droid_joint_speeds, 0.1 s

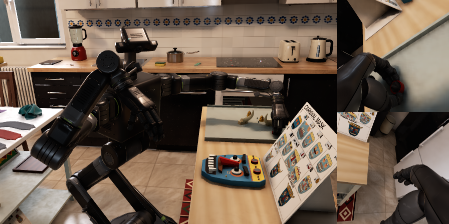R joints 89 67 -28 118 -96 115 -139, 380 -349 291, 0 0 -100, 100 0 0, 96, tips 15 -12 123, 21 106 124, 4 106 125, -13 107 122, -28 104 102. L joints 90 59 -86 50 124 -75 -74, 555 461 26, 0 0 -100, -52 85 0, 22, tips 15 -28 124, 24 -65 125, 6 -64 125, -10 -40 63, -21 -39 58. Torso joints 219. Base. Camera 915 -985 651, -54 77 -34, 82 57 -3

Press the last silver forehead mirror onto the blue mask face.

[0.00, 0.00, 0.00, 0.00, 0.00, 0.00, 0.00, 0.00, 0.000, 0.000, 0.000, 0.000, 0.000, 0.000, 0.000, 0.000, 0.000, 0.000, 0.000, 0.000, 0.000, 0.000, 0.000, 0.17, 0.01, 0.05, 0.03, -0.10, -0.16, 0.14, 0.93, 0.000, 0.000, 0.000, 0.000, 0.000, 0.000, 0.001, 0.011, 0.002, 0.000, 0.000, -0.022, 0.001, -0.010, -0.017, 0.000, 0.000, 0.000, 0.00]
